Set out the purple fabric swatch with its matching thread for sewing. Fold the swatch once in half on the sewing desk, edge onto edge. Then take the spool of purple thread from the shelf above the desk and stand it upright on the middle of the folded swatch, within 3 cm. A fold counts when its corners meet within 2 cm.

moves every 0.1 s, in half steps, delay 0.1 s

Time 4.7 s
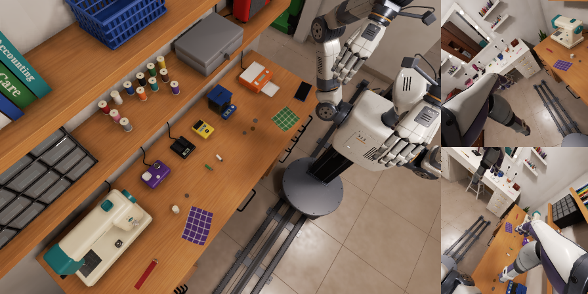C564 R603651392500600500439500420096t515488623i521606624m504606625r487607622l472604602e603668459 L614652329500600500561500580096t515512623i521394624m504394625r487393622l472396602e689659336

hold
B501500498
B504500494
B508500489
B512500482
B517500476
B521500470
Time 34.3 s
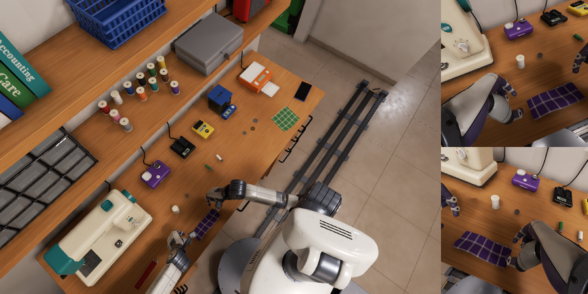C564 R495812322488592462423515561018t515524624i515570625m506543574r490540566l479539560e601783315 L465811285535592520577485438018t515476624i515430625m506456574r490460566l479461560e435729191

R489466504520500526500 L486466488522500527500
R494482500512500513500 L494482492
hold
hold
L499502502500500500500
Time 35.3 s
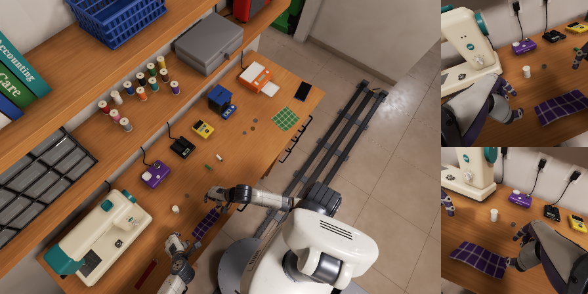C564 R493807322477593471422500562041t515510626i517587628m505547597r490540566l479539560e604782312 L463807284523593529578500438018t515476624i515430625m506456574r490460566l479461560e437730185

Rt500477497i503519497m501558529
Ri505509497m501537508
Rm501519500
hold
hold
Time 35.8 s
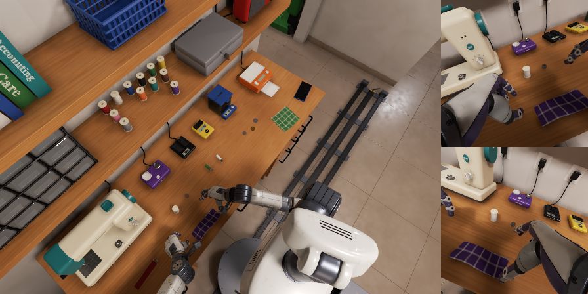C564 R493807322477593471422500562096t515488623i523602626m506604626r490540566l479539560e604782312 L463807284523593529578500438018t515476624i515430625m506456574r490460566l479461560e437730185

hold
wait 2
R503458521505496497500t500514502i500493500m500491500 L487488475
R506416542511492494500t500517502i500491500m500489500 L475476452
R507390556515488492500i500491499m500489499 L466468439e515446428
R508394555515488492500t500509499i501492499m501489499 L467468440e518446434
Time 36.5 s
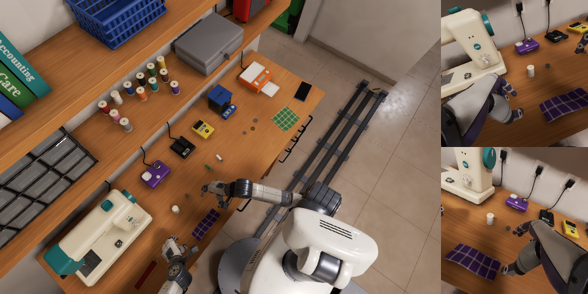C564 R494797328481595475420499559078t515502625i523593626m506596626r490540566l479539560e602782317 L460804278523593529578500438018t515476624i515430625m506456574r490460566l479461560e438727179

R508396555516488490500t500509500i501490500m501488500 L467470440e525448432
R508396555515488489500t500504499i500495500m500489500 L467470440e531450431
R507392553515486489500t500505500i500495500m500495500 L466468439
R507396553514488491500i500498500 L469472444
R504394554515488492500t501517499i499491500m500493499r500500498l500500498e435448590 L481482464
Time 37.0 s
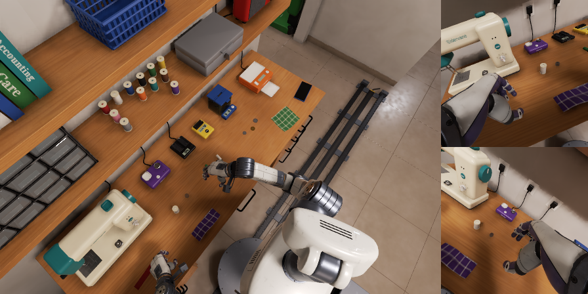C564 R497768343491599487413499549055t515512624i524582625m506582625r490540566l479539560e584775342 L450795261523593529578500438018t515476624i515430625m506456574r490460566l479461560e447711159

R503396558515488492500t500505500i500497500m500497500r500501500l500500499e449422610 L492492485
R500400558515488489500t501516498i499491499m500491499r500501498l500500498e467398623
R497400561514488491500t500492500i500503500m500503501r500500501l500500501e483380620
R497398561511492494500e494374604 L502500501
R494398561505496497500e505376586
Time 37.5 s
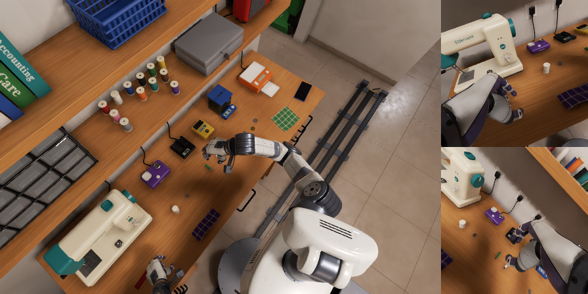C564 R497745357499600498409500541041t516521624i523577625m506577625r490540565l478539558e577756365 L449794259524593529578500438018t515476624i515430625m506456574r490460566l479461560e449710157

R493400563e512380569
R490402566e514384554
R488402569e513390543
R486404568e496410529
R485406566e489420519
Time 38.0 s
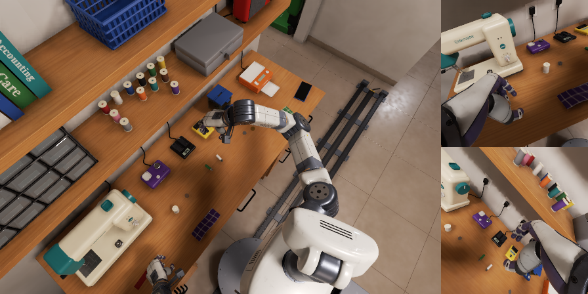C564 R495717375500600500408500540052t515513624i523580626m506581626r490540566l478539559e578722383 L450794259523593529578500438018t515476624i515430625m506456574r490460566l479461560e448710157

R482404566e475428513
R481404571
R479408569e465430504
R476412570e469424502
R472422569
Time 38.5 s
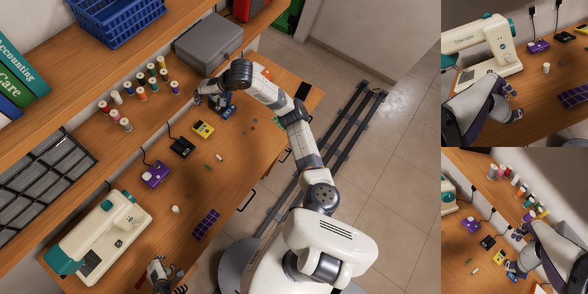C564 R490693393500600499408500540052t515513624i523580626m506581626r490540566l478539559e570703385 L450794259523593529578500438018t515476624i515430625m506456574r490460566l479461560e448710157

R462446562
R450470557
R439492555
R437502551
R455504533
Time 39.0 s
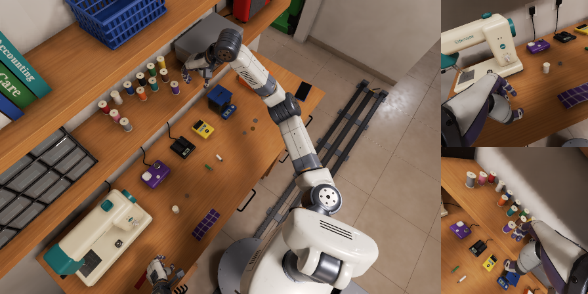C564 R479686406500600499408500540052t515513624i523580626m506581626r490540566l478539559e560694383 L450794259523593529578500438018t515476624i515430625m506456574r490460566l479461560e448710157

hold
R499502502
R503502500
hold
hold
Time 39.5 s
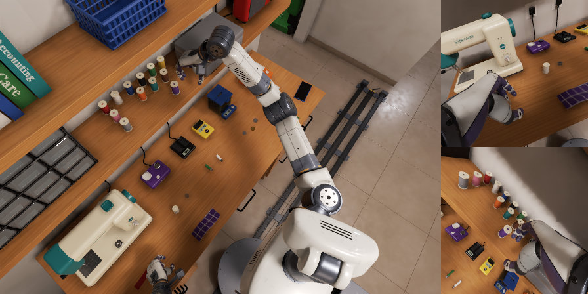C564 R475686409500600500408500540052t515513624i523580626m506581626r490540566l478539559e555692381 L450794259523593529578500438018t515476624i515430625m506456574r490460566l479461560e448710157

R497502500
R497502500 L498502499
hold
hold
hold
R472506502502500504500
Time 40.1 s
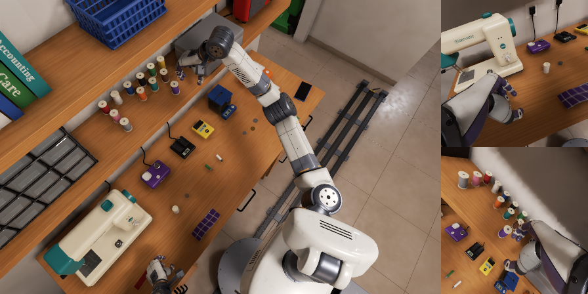C564 R475686409500600500408500540052t515513624i523580626m506581626r490540566l478539559e555692381 L449795259523593529578500438018t515476624i515430625m506456574r490460566l479461560e449710157

R444510504503500508500
R428514504505498510500
R431516503506500508500
R449520504
R469524502500500500500
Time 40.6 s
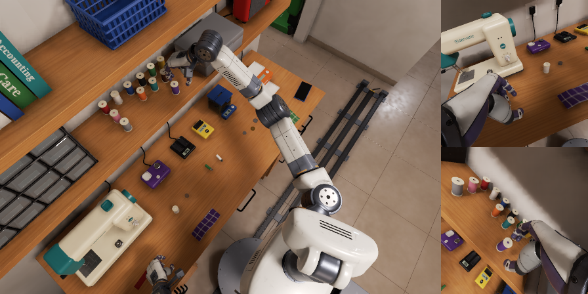C564 R462689410494600503408494540052t515513624i523580626m506581626r490540566l478539559e548693378 L449795259524593529578500438018t515476624i515430625m506456574r490460566l479461560e449710157

R487528502498500496500
R494532500497500495500
R499534502497500492500
R498532499497500492500
R498520499
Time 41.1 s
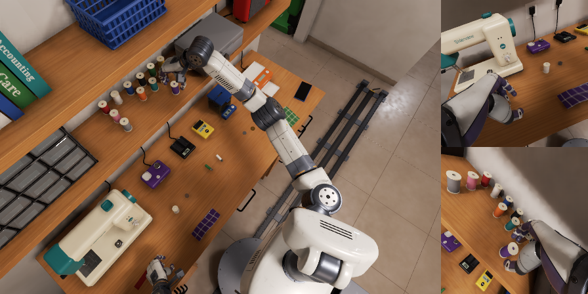C564 R458696410498600501408497540052t515513624i523580626m506581626r490540566l478539559e545695377 L449795259523593529578500438018t515476624i515430625m506456574r490460566l479461560e448710157

R500508500
hold
hold
hold
R500500500
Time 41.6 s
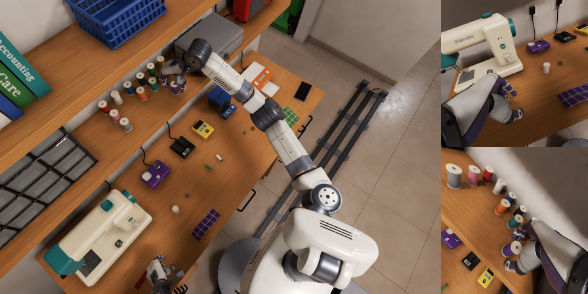C564 R458699410500600500408500540052t515513624i523580626m506581626r490540566l478539559e544695377 L449795259523593529578500438018t515476624i515430625m506456574r490460566l479461560e449710157

R503498500
hold
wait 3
Rt500506500i500495500m500495500
hold
Rt500506500i500495500m500495500
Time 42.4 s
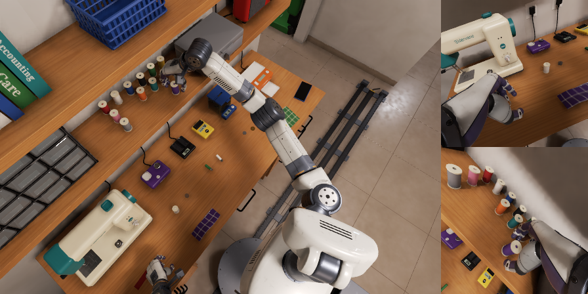C564 R458698410500600500408500540046t515516624i523578626m506578626r490540566l478539559e545695377 L449795259523593529578500438018t515476624i515430625m506456574r490460566l479461560e449710157

Rt500504500i500495500m500495500
Rt500503500i500495500m500495500
Rt500503500i500495500m500495500
Rt500503500i500494500m500494500
Rt499503500i500495500m500495500
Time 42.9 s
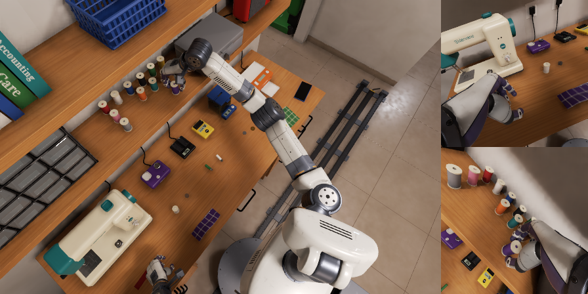C564 R458698410500600500408500540034t516522624i523571626m506571626r490540566l478539559e545695377 L449795259523593529578500438018t515476624i515430625m506456574r490460566l479461560e449710157

Rt499503500i500494500m500494500
Rt500504500i500494500m500494500
Rt500501500i500494500m500494500
Rt500503499i500498499m500499499
Rt501510498i500497498m500497498r500500498l501500499
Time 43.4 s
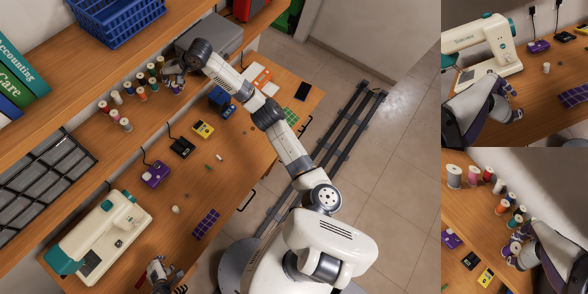C564 R458698410500600500408500540024t515523625i524563626m506563626r490540566l478539559e544695377 L449795259523593529578500438018t515476624i515430625m506456574r490460566l479461560e449710157

Rt502516496i499495498m500496497r500500497l501500497
Ri499494498m500494497r500500497
Rt501514497i499492498m499493498r500500497l501500497
Rm499493498r500500497
Rr500500497l501501498
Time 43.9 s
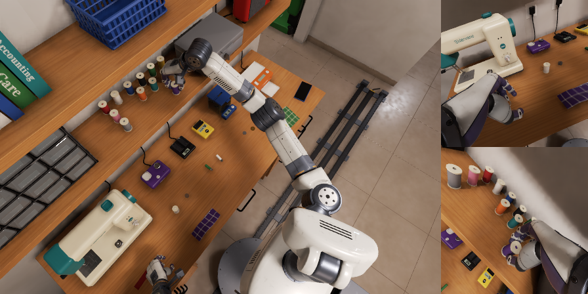C564 R458698410500600500408500540023t515526624i524564625m506563625r490540562l479539556e544695377 L449795259523593529578500438018t515476624i515430625m506456574r490460566l479461560e449710157

Rr500500497l500500498
R500498500
R503490497500500503500r500501497l500500498
R508480494503500505500
R522478484e529502512
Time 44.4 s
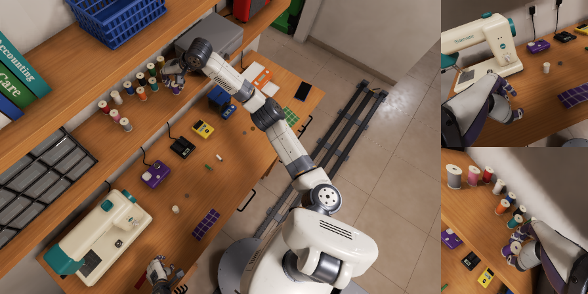C564 R458698410499600500408499540022t515525624i524563625m506563625r490540558l479539553e545695377 L449795259523593529578500438018t515476624i515430625m506456574r490460566l479461560e449710157

R535484472r500501499l500501499
R551490460
R560494452498500499500
R566498449497500497500r499501499l500501499
R566498446
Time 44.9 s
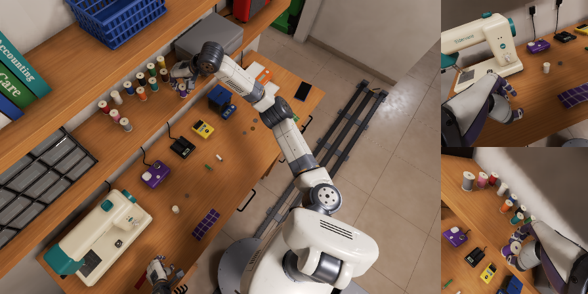C564 R468694402497600502408497540022t515525624i524563625m506563625r490541557l479541551e554698381 L449795259524593529578500438018t515476624i515430625m506456574r490460566l479461560e448710157

R561504445497498497500
R554512444498498496500
R547530437
R541548432497500497500e544528507
R529566427e541536504
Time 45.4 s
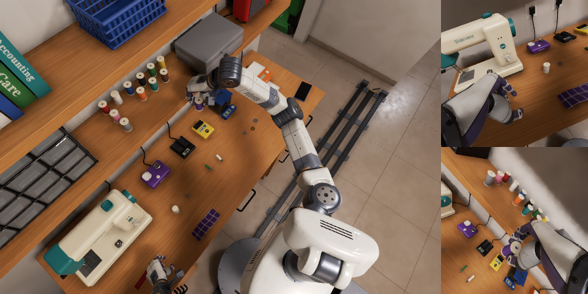C564 R483696388499600501408499540022t515525624i524563625m506563625r490542556l478541551e566704384 L449794259524593529578500438018t515476624i515430625m506456574r490460566l479461560e448710157

R520578425
R514586422
R513588421
R513588421
R514586422
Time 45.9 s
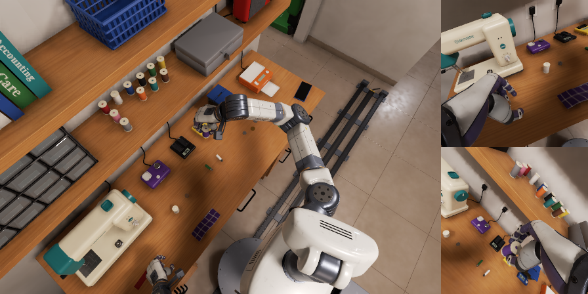C564 R489716369499600501408499540022t515525624i524563625m506563625r490542556l478541551e574715384 L449794259523593529578500438018t515476624i515430625m506456574r490460566l479461560e449710157

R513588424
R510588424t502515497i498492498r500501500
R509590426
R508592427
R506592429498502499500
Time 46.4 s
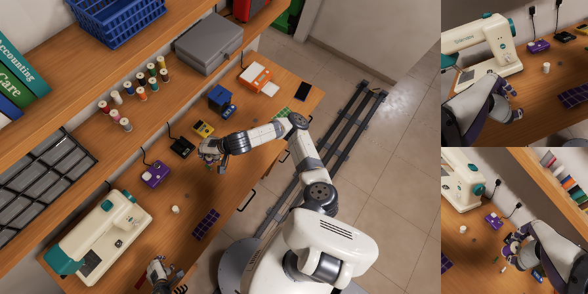C564 R492738350500600500408500540022t515526624i524564626m506563625r490543556l478541551e577727382 L449794259523593529578500438018t515476624i515430625m506456574r490460566l479461560e448710157

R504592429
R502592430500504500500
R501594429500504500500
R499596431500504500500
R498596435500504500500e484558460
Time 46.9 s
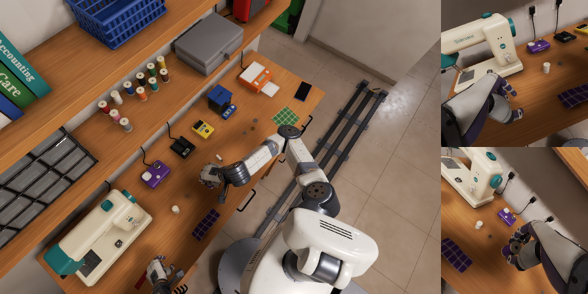C564 R493762332500600500409500542022t515526624i524564626m506562625r490543556l478541551e573741375 L449795259523593529578500438018t515476624i515430625m506456574r490460566l479461560e448710157

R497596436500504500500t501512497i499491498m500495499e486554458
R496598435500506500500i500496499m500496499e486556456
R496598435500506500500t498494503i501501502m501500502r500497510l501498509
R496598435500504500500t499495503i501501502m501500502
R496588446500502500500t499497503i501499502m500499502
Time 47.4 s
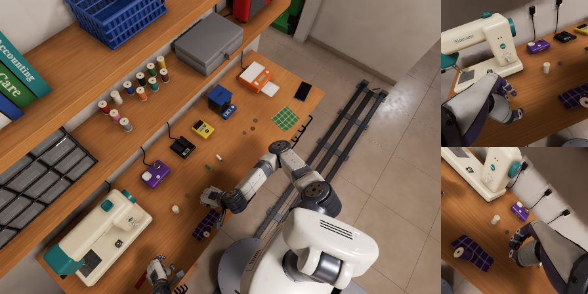C564 R492789314500600500411500546002t515538623i523555625m506555624r490540561l479540555e569759362 L449795259524593529578500438018t515476624i515430625m506456574r490460566l479461560e448710157

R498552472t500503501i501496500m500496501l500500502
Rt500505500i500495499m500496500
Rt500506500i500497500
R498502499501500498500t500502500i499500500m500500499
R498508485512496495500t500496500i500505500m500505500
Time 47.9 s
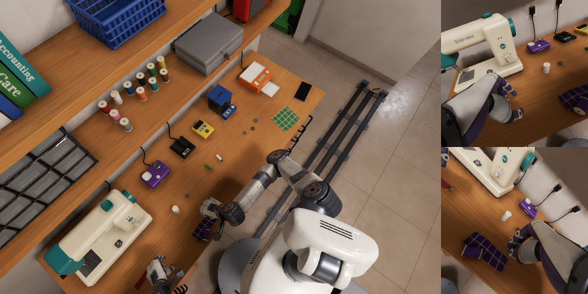C564 R491798308500600500412500547000t515540625i524551626m506551625r490540566l479539559e569762358 L449795259523593529578500438018t515476624i515430625m506456574r490460566l479461560e448710157

R494516468526490491500t500486500i501512500m500515501
R491522458533488489500t500480500i500518501m500521501
R491524455535488488500t500483500i500519500m500518500
R493524457536488486500
R494524458536488486500
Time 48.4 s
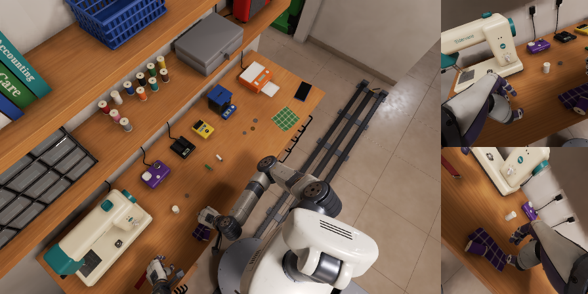C564 R490802301508597523408498539036t515521625i524572626m507573626r490540566l479539559e554766347 L449795259523593529578500438018t515476624i515430625m506456574r490460566l479461560e448710157

R494524458536488486500e435504446
R494524458535488488500
R493524457535486488500
R493526457535486488500e502542412
R493526457535488488500e526556400
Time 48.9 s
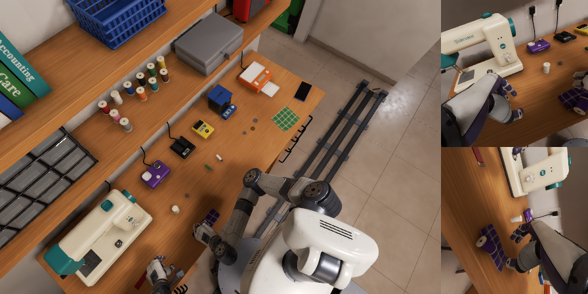C564 R489807292513585550404498529041t515519625i524575625m507575625r490540566l479539559e542767336 L449795259523593529578500438018t515476624i515430625m506456574r490460566l479461560e448710157

R499528459533490486500e526548406
R498516475523492491500e509520444
R499508489
hold
hold
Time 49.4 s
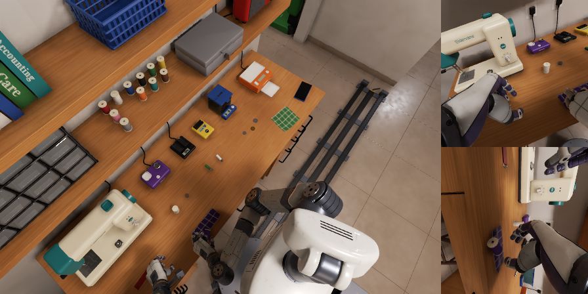C564 R488811285516571569402500522041t515519625i524575625m507576625r490540566l479539559e546776318 L449794259523593529578500438018t515476624i515430625m506456574r490460566l479461560e448710157

hold
R502518507e517510499
R502534513e534516495
R504540514e538518493
R502532510e528512492
